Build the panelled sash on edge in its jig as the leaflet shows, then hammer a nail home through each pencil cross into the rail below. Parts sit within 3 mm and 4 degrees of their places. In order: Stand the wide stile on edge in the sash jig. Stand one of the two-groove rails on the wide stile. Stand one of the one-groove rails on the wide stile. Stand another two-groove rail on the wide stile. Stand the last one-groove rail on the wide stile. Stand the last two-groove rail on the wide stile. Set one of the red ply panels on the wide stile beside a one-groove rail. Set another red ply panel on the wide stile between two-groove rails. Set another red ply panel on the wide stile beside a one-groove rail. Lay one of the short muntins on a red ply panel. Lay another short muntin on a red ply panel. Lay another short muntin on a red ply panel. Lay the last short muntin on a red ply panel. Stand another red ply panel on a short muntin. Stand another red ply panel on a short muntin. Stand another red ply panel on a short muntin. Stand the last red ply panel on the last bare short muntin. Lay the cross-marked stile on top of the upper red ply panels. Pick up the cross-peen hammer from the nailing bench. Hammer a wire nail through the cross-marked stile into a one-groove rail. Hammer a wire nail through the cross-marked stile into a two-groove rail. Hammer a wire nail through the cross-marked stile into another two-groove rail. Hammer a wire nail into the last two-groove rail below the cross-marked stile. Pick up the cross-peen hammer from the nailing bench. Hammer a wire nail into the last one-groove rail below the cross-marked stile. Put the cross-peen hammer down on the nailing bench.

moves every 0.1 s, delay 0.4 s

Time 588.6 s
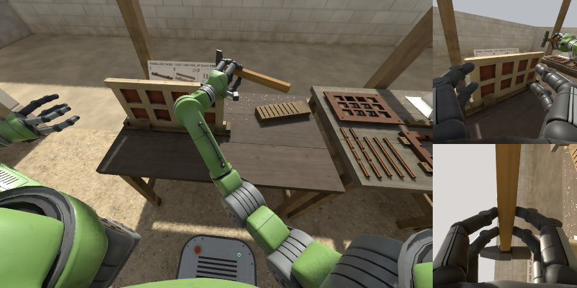C553 R516559384559494581507600502019t518485646i518520646m482517645r482485645e518607284 L377582349563501577577493437094t518555647i518444646m482446647r482555646e402610271 E506553

hold
hold
R503516502498499503500
R507542509496499505500
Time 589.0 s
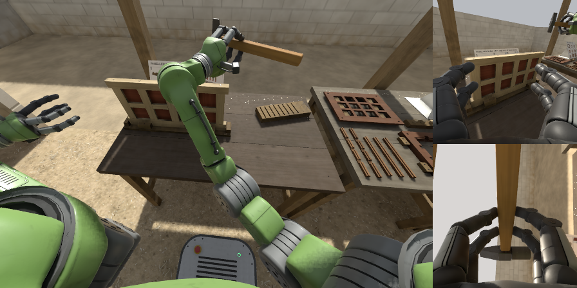C553 R515547382559495581507600501019t518485646i518520646m482517645r482485645e515600286 L377582349563501577577493437094t518555647i518444646m482446647r482555646e403610271 E506553

R514596520
R518623523
R508546507
R493433486
